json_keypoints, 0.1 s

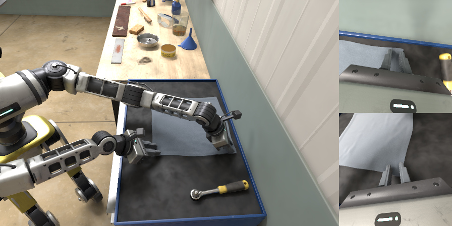R 471 312 18, 34 72 -60, 90 -43 0, 21. L 669 515 18, 47 38 -80, 63 -78 0, 21. Camera 777 -21 682, -42 55 -72, 75 65 6
{"right": {"points": [429.7, 225.4, 90.1, 452.1, 320.8, 17.7, 489.3, 303.2, 17.8]}, "left": {"points": [611.9, 470.1, 113.8, 681.5, 499.3, 18.4, 656.1, 531.0, 18.2]}}

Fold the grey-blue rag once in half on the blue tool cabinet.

{"right": {"points": [428.7, 227.9, 87.3, 453.2, 321.2, 14.0, 484.1, 306.8, 13.8]}, "left": {"points": [611.0, 472.8, 110.4, 677.3, 505.0, 14.3, 656.3, 531.2, 14.4]}}
